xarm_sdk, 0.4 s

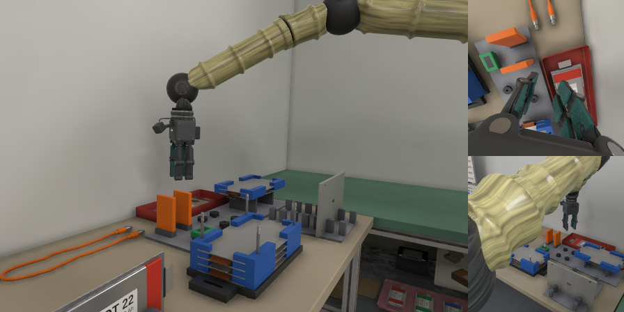R 977 -198 968, 1 0 -100, 65 -76 1, 40. Base. Camera 596 612 1130, 27 -96 -13, -96 -27 3
arm.set_servo_cartesian([976.7, -198.5, 967.8, 179.5, -0.3, 40.6])
arm.set_gripper_position(301)
base.move(0.0, 0.0, 0.0)

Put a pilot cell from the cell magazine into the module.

arm.set_servo_cartesian([949.6, -101.7, 975.8, 179.8, -0.4, 13.3])
